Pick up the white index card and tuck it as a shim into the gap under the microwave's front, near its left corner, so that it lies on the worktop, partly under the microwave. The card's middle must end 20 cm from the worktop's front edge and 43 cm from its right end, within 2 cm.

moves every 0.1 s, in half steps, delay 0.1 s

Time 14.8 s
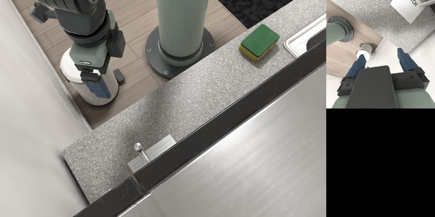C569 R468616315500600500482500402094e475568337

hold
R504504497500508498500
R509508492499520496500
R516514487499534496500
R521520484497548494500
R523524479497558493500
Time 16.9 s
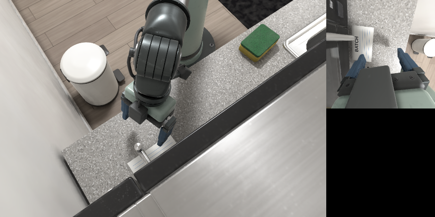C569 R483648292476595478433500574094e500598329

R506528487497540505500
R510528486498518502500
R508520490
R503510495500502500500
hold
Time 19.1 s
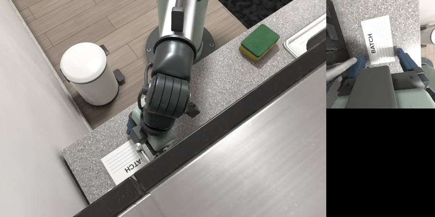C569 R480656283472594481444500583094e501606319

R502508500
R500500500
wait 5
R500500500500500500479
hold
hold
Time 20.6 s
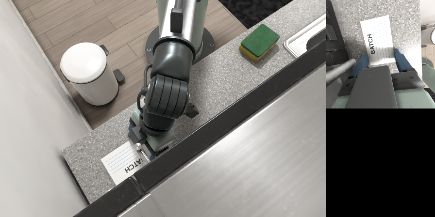C569 R480657283472594481444500583075e501606319

R506472509
R519462527
R535456544500498500500
R548460560500494500500
R556470567500486500500
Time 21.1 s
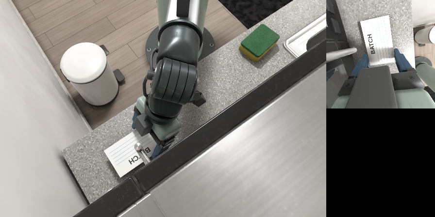C569 R488647292472594480442500582075e507598328

R560478566500472500500
R560488560500460500500
R561494553500456500500
R565498553500456500500
R567504550500454500500
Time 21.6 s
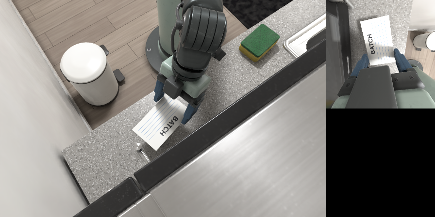C569 R505643308480594472418500557075e518596349

R566510548500454500500
R568516544500456500500
R570520546502454500500
R565528540502458500500
R559536533500464498500
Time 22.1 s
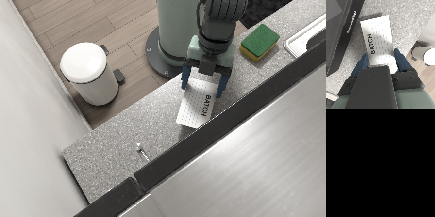C569 R523648320493594467402499519075e527600364

R541538521500476498500
R520534510500488500500
R507520503500496500500
R502508502
hold
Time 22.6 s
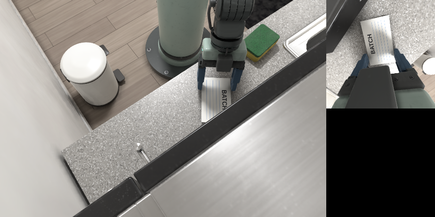C569 R529655323497594466400500507075e530607368

hold
R509500492500494500500
R517500484500486500500
R526500475500478500500
R531502472500474500500
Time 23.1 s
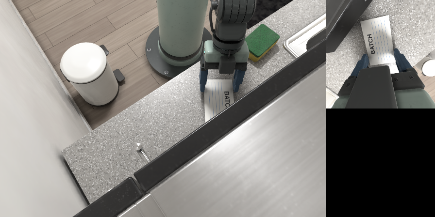C569 R531655321500594466400500500075e531607365

R534502467500472500500
R534502467500472500500
R535504469500476498500
R532506474500480498500
R524504479500488500500
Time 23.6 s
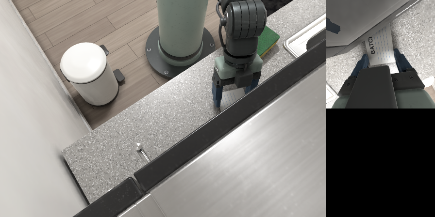C569 R540656313509594467403500475075e535607355

R513502485
R507502493
hold
hold
hold
R500500500500500500519
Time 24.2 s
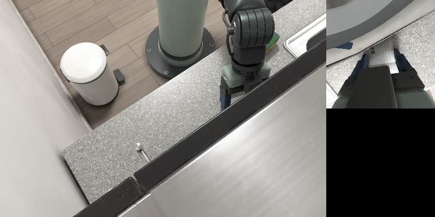C569 R543657310510594467404500472075e537607353

hold
hold
hold
hold
hold
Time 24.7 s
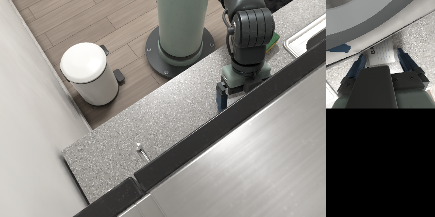C569 R543657310510594467404500472094e537607353

R498490502
R498474509
R492452520
R482432534
R471426548
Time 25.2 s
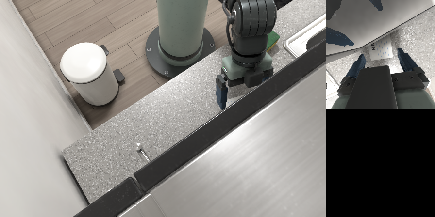C569 R541647314510594467404500472094e535599357

R462432556
R462444556
R470458545
R481474528
hold
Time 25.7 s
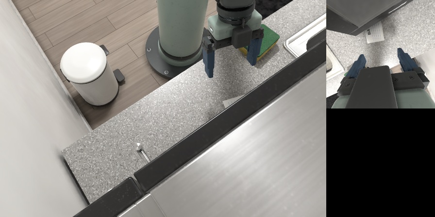C569 R533633327510594467404500472094e528588369

R498500500
hold
hold
hold
hold
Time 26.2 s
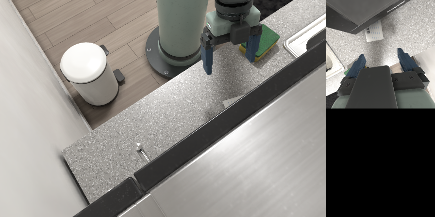C569 R533633327510594467404500472094e528588369

hold
hold
hold
hold
hold
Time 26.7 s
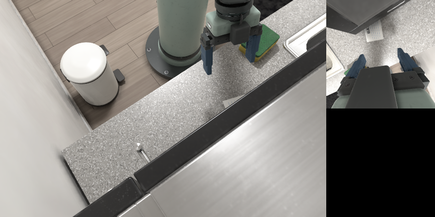C569 R533633327510594467404500472094e528588369

done
